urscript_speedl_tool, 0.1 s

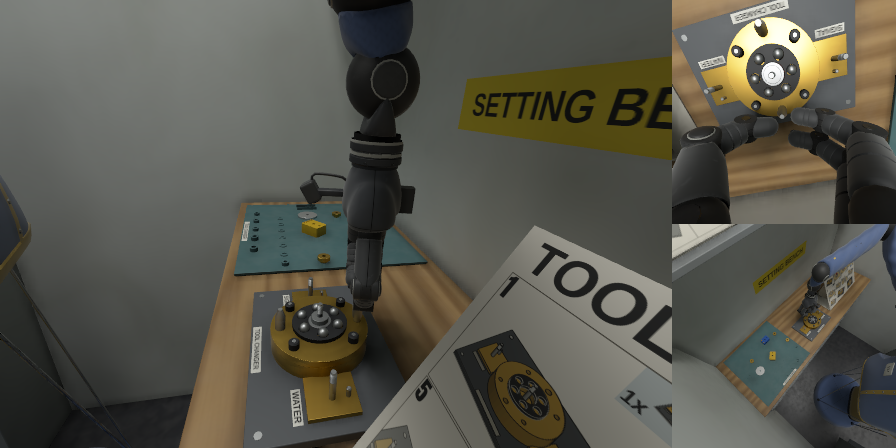R 48 239 355, 0 100 1, 9 -1 100, 13, tips 0 -18 159, 15 17 160, -15 16 160. Camera 328, 2 37 93, 100 -5 0

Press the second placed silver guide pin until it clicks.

speedl(in_tool([0.023, 0.058, 0.011, 0.00, 0.00, 0.00]), a=5)
rq_move(234)
set_thumb([0.000, 0.000, 0.000])
set_index([0.000, 0.000, 0.000])
set_middle([0.000, 0.000, 0.000])
